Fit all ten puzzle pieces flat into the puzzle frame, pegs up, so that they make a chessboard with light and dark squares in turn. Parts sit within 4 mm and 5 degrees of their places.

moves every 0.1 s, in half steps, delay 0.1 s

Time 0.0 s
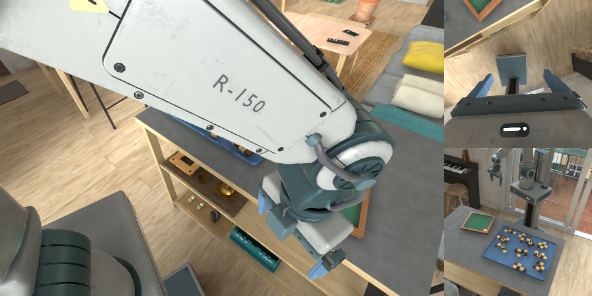C548 R522599285500600500552500415110e452489270

hold
B500500502
B500500506
B500500512
B500500519
B500500525
B500500531
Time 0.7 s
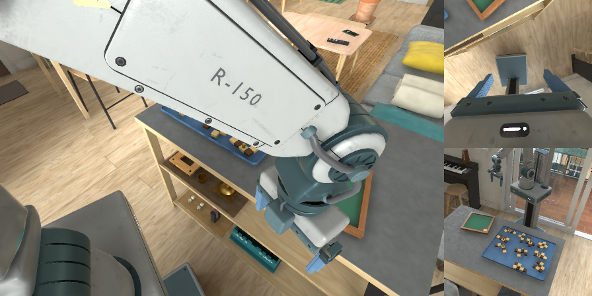C548 R521599287500600500554500416110e451489270

B500500537
R499500501 B500500542
B500500547
B500500552
B500500558
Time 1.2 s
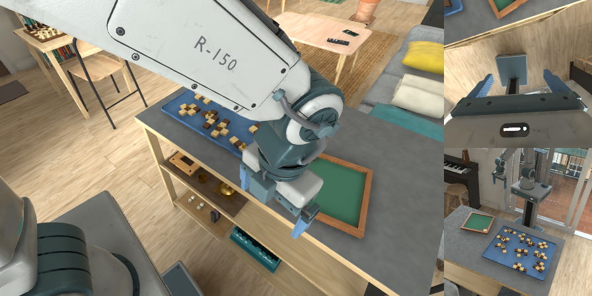C548 R516599300500600500565500424110e449489274

B500500562
B500500566
B500500570
B500500575
R499500501 B500500579
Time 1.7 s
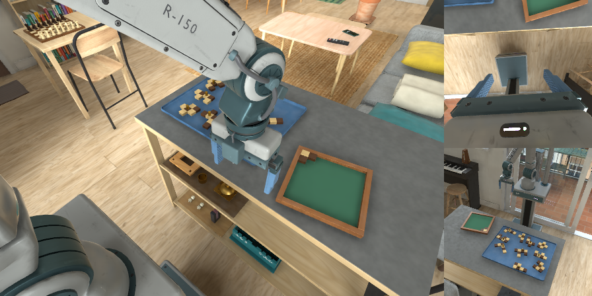C548 R504599320500600500580500441110e445489279

B500500582
B500500584
B500500586
B500500588
B500500590
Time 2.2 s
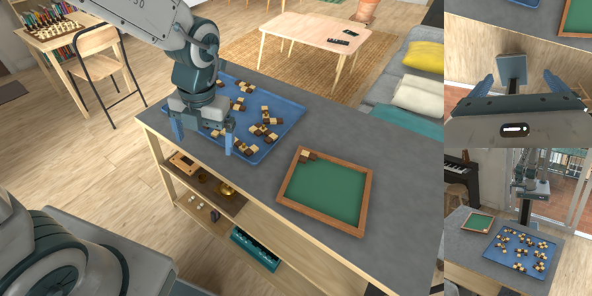C548 R483599340500600500594500466110e438489284

B500500591
B500500591
B500500591
B500500591
B500500591
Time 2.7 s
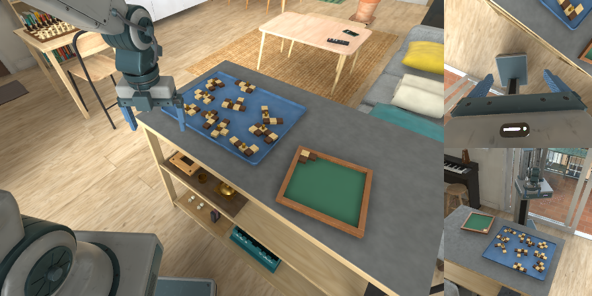C548 R454599354500600500600500498110e429489287

B500500590
B500500589
B500500586
B500500584
B500500581
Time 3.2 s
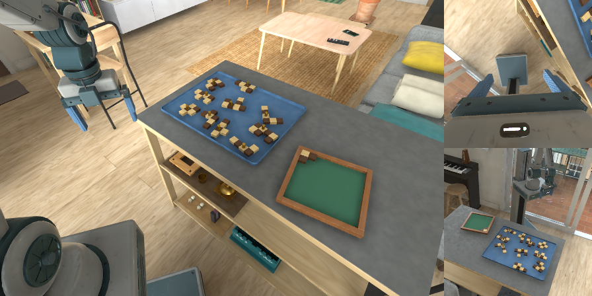C548 R422599359500600500596500529110e420489287

B500500578
B500500574
B500500570
R501500501 B500500566
B500500561
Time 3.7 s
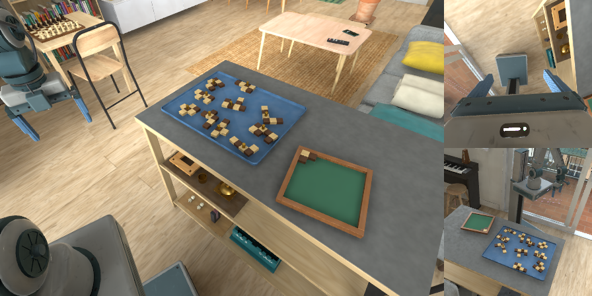C548 R395599354500600500584500554110e413489284

B500500556
B500500551
B500500546
B500500540
B500500535
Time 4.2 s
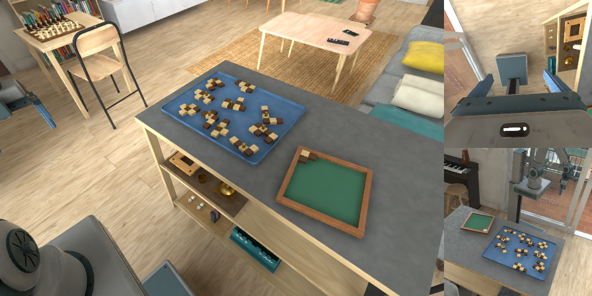C548 R377599347500600500572500570110e407489282

B500500529
B500500523
R501500501 B500500517
B500500511
hold
